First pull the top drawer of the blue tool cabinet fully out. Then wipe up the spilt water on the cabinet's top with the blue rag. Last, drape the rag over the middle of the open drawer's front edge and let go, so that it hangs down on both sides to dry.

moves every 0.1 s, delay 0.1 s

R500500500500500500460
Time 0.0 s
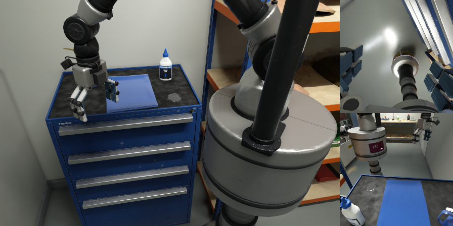C535 R444612418500600500557500582120e505493410

R501503502503499499460
R503509505507497499460
R505516508511495498460
R507521511514493496460
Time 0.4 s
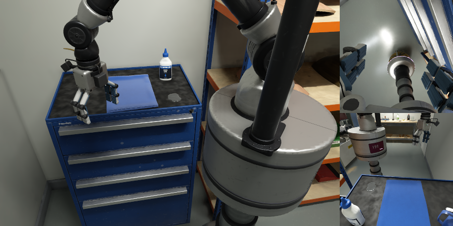C535 R445614419501600506555494584107e504493409

R507523512517492496460
R508524513518492496460
R508523512518492496500
R508523513518491496500
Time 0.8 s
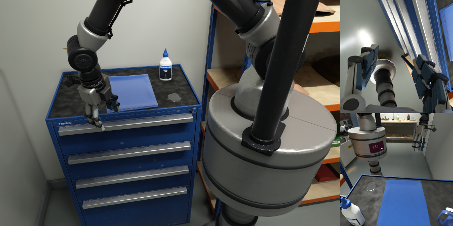C535 R448624424505595530544471585070e499498405

R507523513518491497500
R508524513518492497500
R508523512518492496500
R508523512518492496500
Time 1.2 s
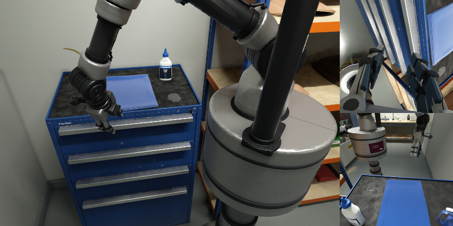C535 R451633430504585553532448579054e492507399

R507523512518492496500
R508523513517492496500
R508523513518492496500
R508523513518491496500
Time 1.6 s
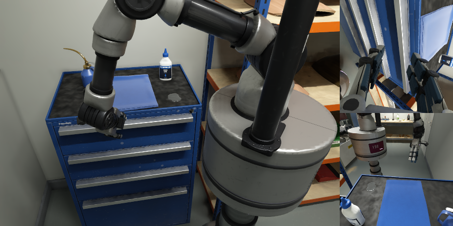C535 R454643435501569572520429567054e485521393

R507523512518491496500
R507523512518492497500
R508523512518492497500
R508523512517491496500
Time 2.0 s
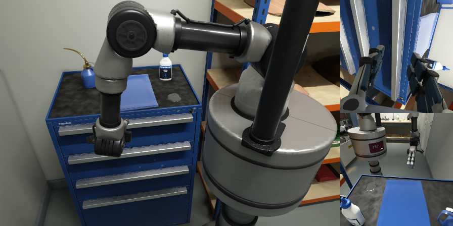C535 R457652440495548588509413548054e480539388

R508522512517491496500
R508523512518492496500
R507520510516493497500
R506516508512494497500
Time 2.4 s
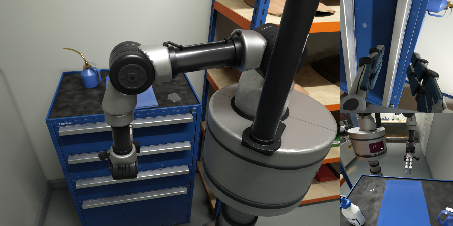C535 R460662445486526596500403526054e479561386

R503509505507496498500
R501504502
R500501501
R500500500500500500500
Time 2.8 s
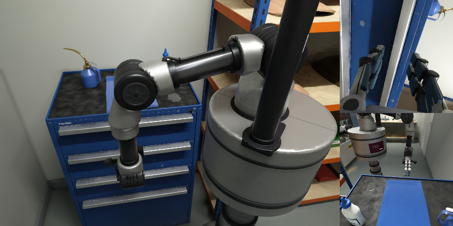C535 R461665447482518597497402517054e480572386

R501500500
R500501502
R499502511
R497503521
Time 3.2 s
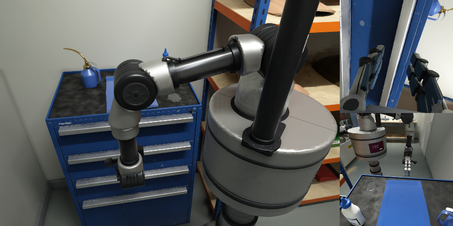C535 R461665448482517597497402517054e480572387

R495505531
R495506534
R495505531
R496503524
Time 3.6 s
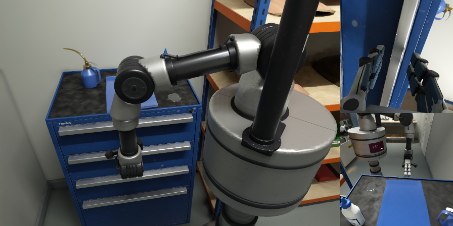C535 R459667460483517597497402517054e479574397

R497502517
R498501511
R499501505
hold
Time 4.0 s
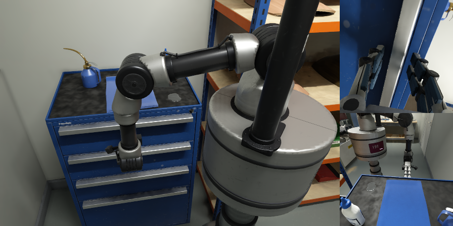C535 R458668467482518597497402517054e479575404

R500500500
R500500500500500500460
R500500500500500500460
R500500500500500500460
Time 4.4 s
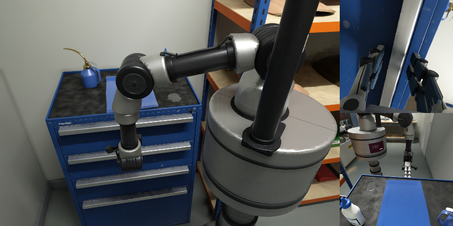C535 R458668467482518597497402517050e479575405

R500500500500500500460
R500500500500500500461
hold
hold
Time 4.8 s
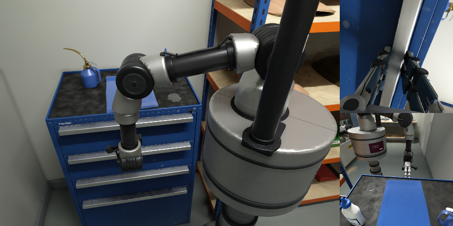C535 R458668467482517597497402517027e479575405

hold
hold
hold
R500500499
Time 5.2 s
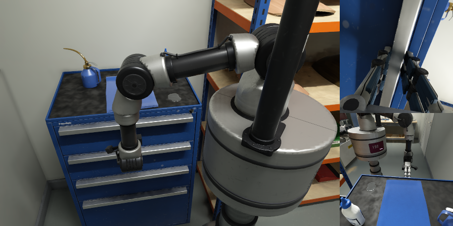C535 R458668467482517597497401517027e479576404

R501500496
R502500490
R503500480
R505500469
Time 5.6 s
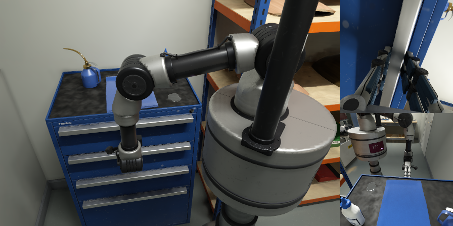C535 R458668466482517597497401516026e479576403

R508500456
R509500448
R509500446499499500500
R509499447
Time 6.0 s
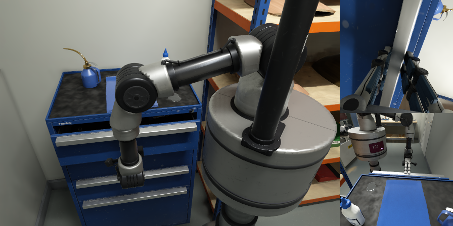C535 R461668448483516597497401516026e480576389

R509499448
R509499448
R510499447
R510499447
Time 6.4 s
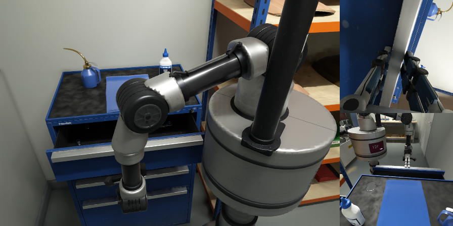C535 R465668426483516597497401516026e485576370

R510499448
R510499449
R510498449
R510498448499500500500
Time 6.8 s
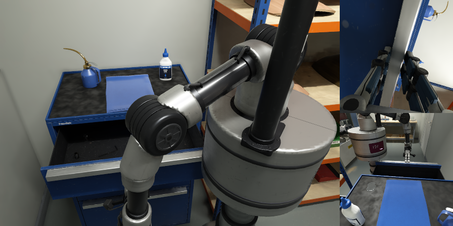C535 R469668404483516597497401516026e494577354

R510498448
R510498450
R508498458
R507498469
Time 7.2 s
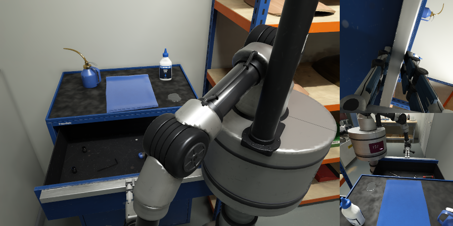C535 R473668383483516597497401516026e504581343

R505498479
R504498486
R503498491
R502498494
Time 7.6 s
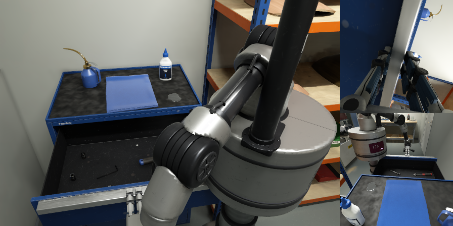C535 R475668375483516597497401516026e509583339

R502498497
hold
hold
R501500499500500500500
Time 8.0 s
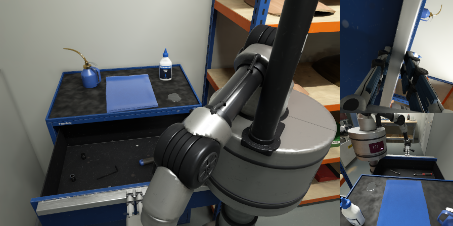C535 R475668375483516597497401516026e510584339

hold
hold
hold
R500500500500500500500
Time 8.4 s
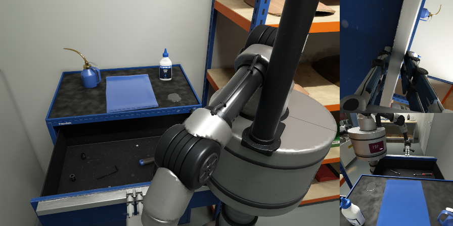C535 R475668375483515597497401515026e510585339

hold
hold
hold
R500500500500500500500
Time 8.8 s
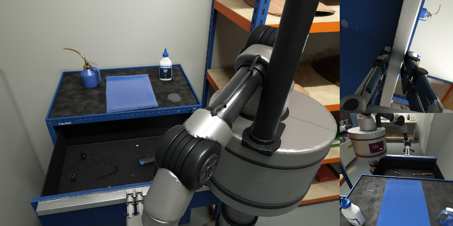C535 R475668375483514597497401514026e510585339

hold
hold
hold
hold
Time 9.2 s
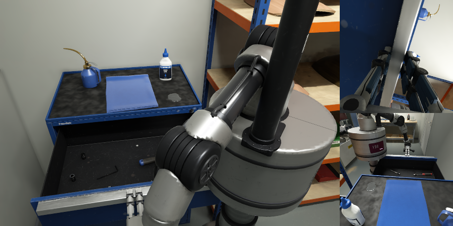C535 R475668375483514598498401513026e510586339

R500500500499500500524
hold
hold
hold
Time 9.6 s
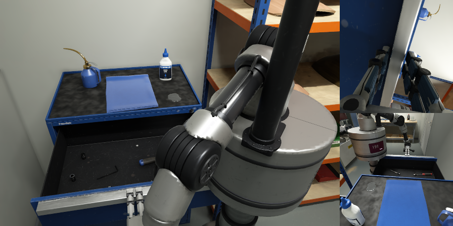C535 R475668375483514597498401514037e510585339

hold
hold
R502498492498500500500
R505496478497500499500
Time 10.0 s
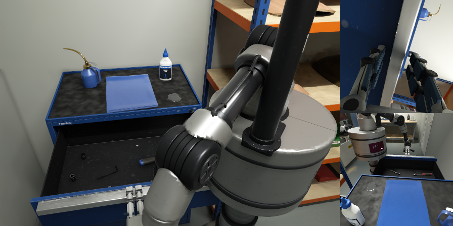C535 R475668375483515597497401514050e510585339

R506485470495500499510
R505470474492500498500
R502455484487500498500
R501448494484500497500
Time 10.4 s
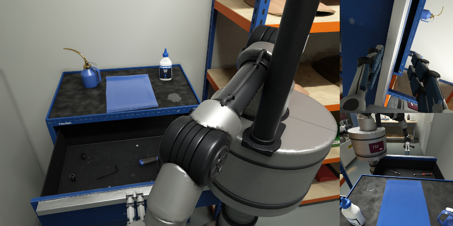C535 R477660364482524595495403524059e512575334

R500448506483500497500
R498454519482500497500
R495466534482500497540
R493480548484501496540
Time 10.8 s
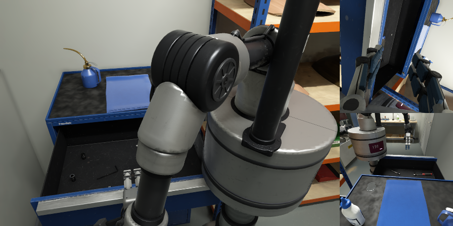C535 R476640368483548586491412547060e510538336

R493491555485501496540
R493496556486500497540
R493497555486500498540
R493498556486500498538
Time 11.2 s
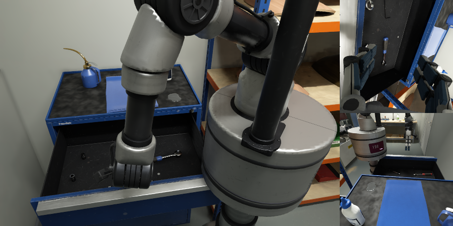C535 R473636390486567573487425565086e503516354

R493498556487500497500
R493497556487500497500
R493497555487500498500
R493497555487500498500
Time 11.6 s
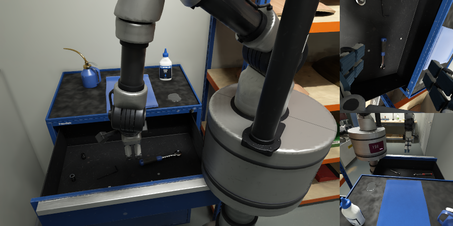C535 R470635414489581558484441579118e497505379

R493498556486500498500
R492497556486500498500
R493497553487499498500
R493497549489499498500
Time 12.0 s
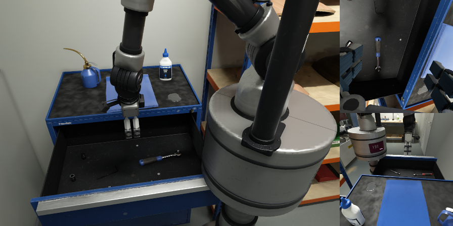C535 R466634437492591540481459589120e498499405

R493497545490500498500
R493498543490500498500
R495498542490500498500
R495498543490499498500
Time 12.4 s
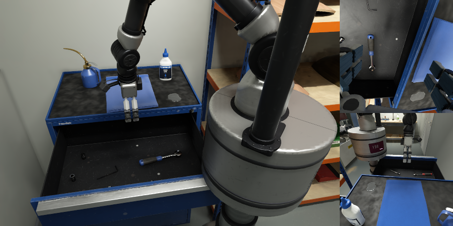C535 R464634456495597526480474595120e502499424

R494497547489499498500
R493498550487499498500
R492500554486499498500
R492504554488499498500
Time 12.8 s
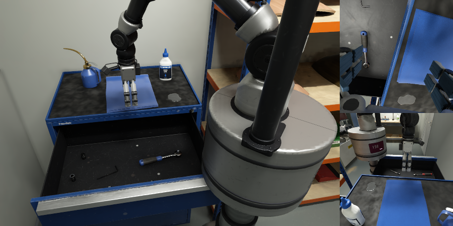C535 R461633476499600508479492597120e505504440

R492509554
R493513550499500500500
R495513541
R496510528
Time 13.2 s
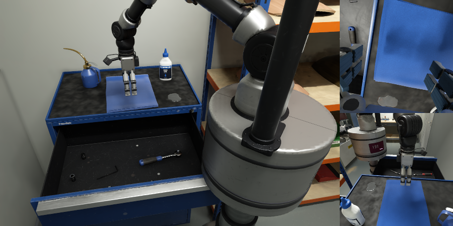C535 R458637497500600499479501598120e505518455

R498505514501500501500
hold
hold
hold
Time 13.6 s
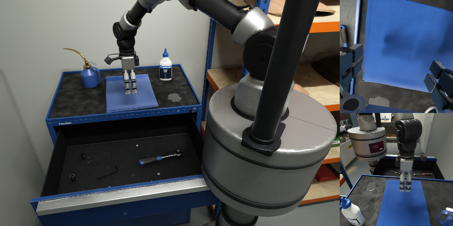C535 R457638502500600499479500598120e505525459

R499511500
R499523500
R499536500
R499539501
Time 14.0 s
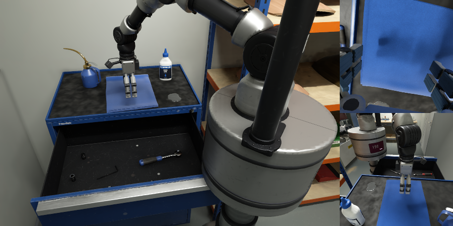C535 R457645502500600500478500598120e504527459

R500531501501501500500
R500517501501501500500
R500509500
R500507499
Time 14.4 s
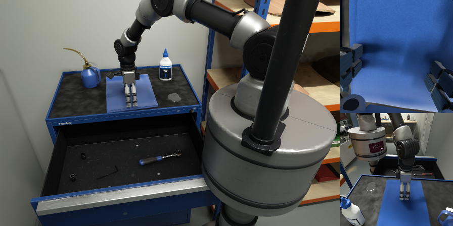C535 R457656503500600500479500598120e502537461

hold
hold
hold
R500502500501500500490
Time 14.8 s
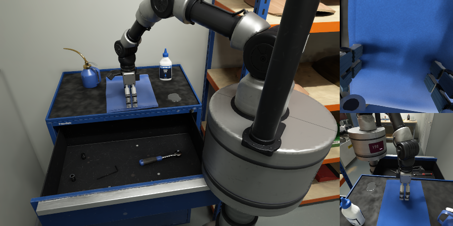C535 R457656503500600500479500598120e502538461

R500502500501500500490
R500502500501500500490
R500503500501500500490
R500505501501500500490
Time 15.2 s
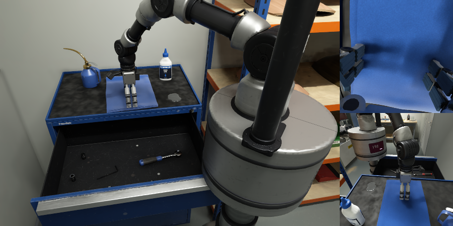C535 R457656503500600500479500598113e502538461

R500506501501500500490
R501507500501500500490
R501508500501500500490
R501509500501500500490
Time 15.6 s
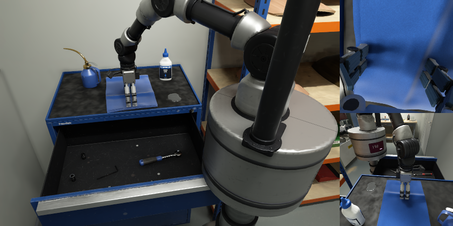C535 R456655503500600499479501598105e502537461

R501510500501500500490
R501510500501500499490
R502502499501500499490
R502495499501500500490
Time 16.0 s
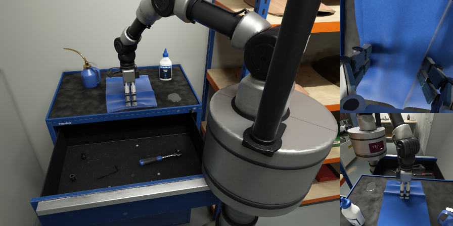C535 R456654503500600499479501598094e502537461

R501495500501500500490
R501497500501500500490
R500499500501500500490
R500500500501500500490
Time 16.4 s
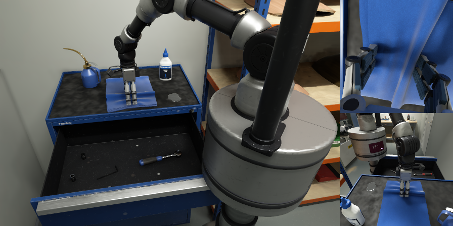C535 R457652503500600500479500598076e503535461

R500501500500500500490
R500501500500500500490
R500501501500500500490
R500502500500500500490
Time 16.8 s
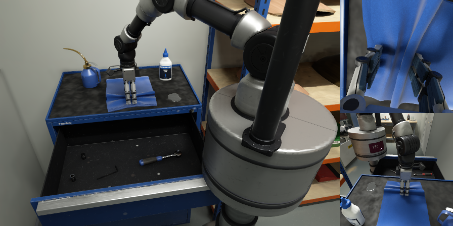C535 R457651503500600500479500598059e503534460

R500502500500500500490
R500503500500500500490
R500503500501500500490
R501503500500500500490
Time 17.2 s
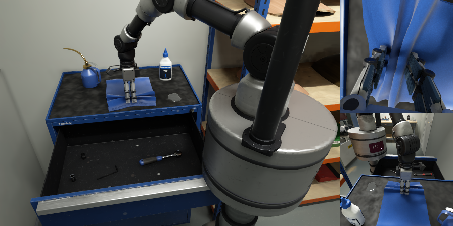C535 R456651503500600500479500598043e503534460

R501503499500500500490
R500503500500500500490
R500503500500500500490
R500504500500500500490
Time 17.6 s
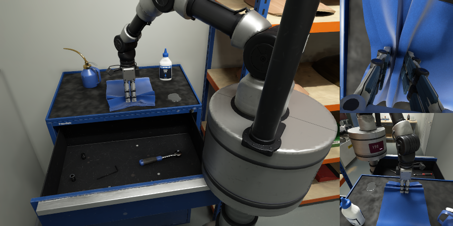C535 R456651503500600500479500598027e503534460

R501504499500500500490
R501504499500500499490
R501505498500500499490
R501505498499500500491
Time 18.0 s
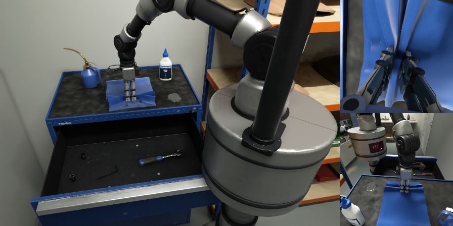C535 R456651503500600501479499598018e503534460

R501505498499500500491
R501506498499500500492
R500506498499500499492
hold
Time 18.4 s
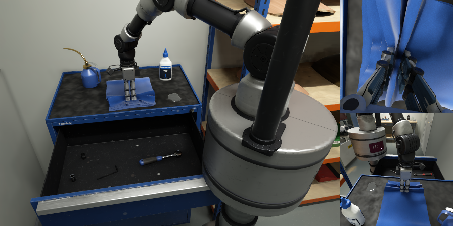C535 R456651503499600501479499598016e503533460

hold
hold
R501504497
R503493496
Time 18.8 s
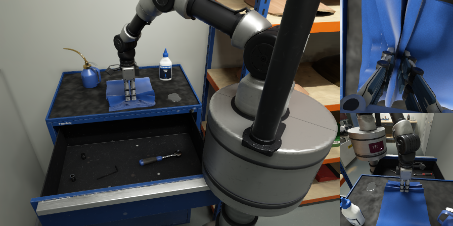C535 R456650503500600501479499598015e503533460

R504480496499501500500
R506463496499501500494
R509452496499501500494
R517450498499501500494
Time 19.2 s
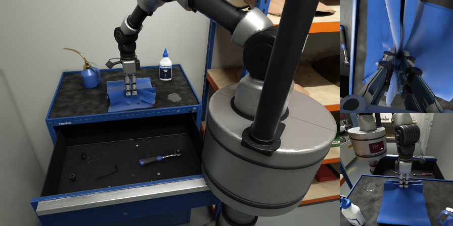C535 R458640502500600501480499598011e505526459

R527457500
R539473504500501499500
R547488507500501499500
R551498510
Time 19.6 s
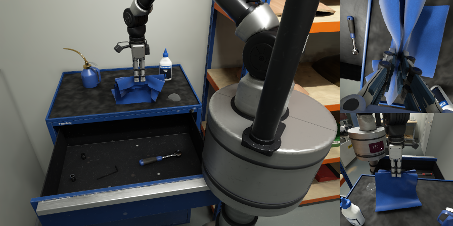C535 R471625502500600501481499598010e513509456

R552501511
R553503510
R552505511
R545513513
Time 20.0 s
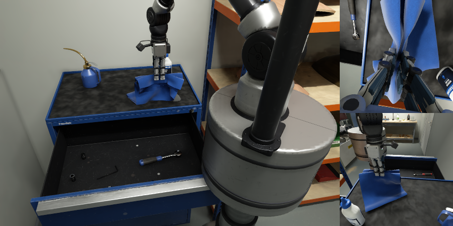C535 R493626507499600500482499598010e524503459

R537523516
R523535518
R510540519
R503540516
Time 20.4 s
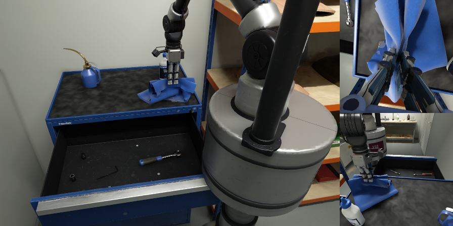C535 R506636514500600500482500598010e531507467

R500535512
R500525507
R502515501
R510512491
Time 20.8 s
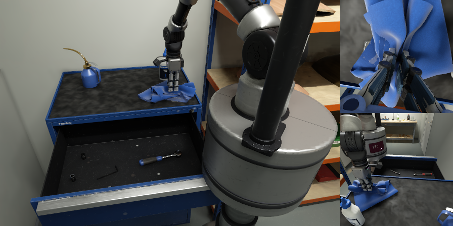C535 R506647519500600501482499598010e529518474

R516510485
R516506475
R512505467
R504505464
